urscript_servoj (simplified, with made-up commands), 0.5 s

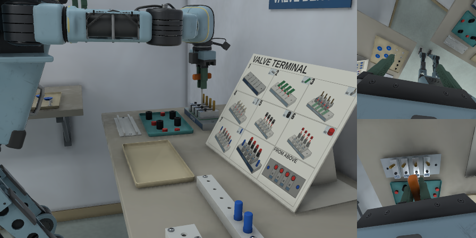R joints 110 20 -88 63 -93 90 -131, 619 -152 138, 0 0 -100, -11 -99 0, 15. L joints 10 127 45 121 -45 92 -129, 330 279 391, 0 0 -100, 0 -100 0, 110. Torso joints 444. Base. Camera -84 -1206 381, 48 83 -28, 87 -50 -1
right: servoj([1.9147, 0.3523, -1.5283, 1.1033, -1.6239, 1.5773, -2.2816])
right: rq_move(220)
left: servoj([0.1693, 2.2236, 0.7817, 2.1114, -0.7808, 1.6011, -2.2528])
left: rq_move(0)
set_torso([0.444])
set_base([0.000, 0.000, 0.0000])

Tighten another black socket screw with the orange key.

right: servoj([1.9210, 0.3517, -1.5412, 1.0997, -1.6130, 1.5686, -1.1738])
right: rq_move(255)
left: servoj([0.1706, 2.2247, 0.7832, 2.1092, -0.7794, 1.6029, -2.2533])
set_base([0.000, 0.000, -0.0001])
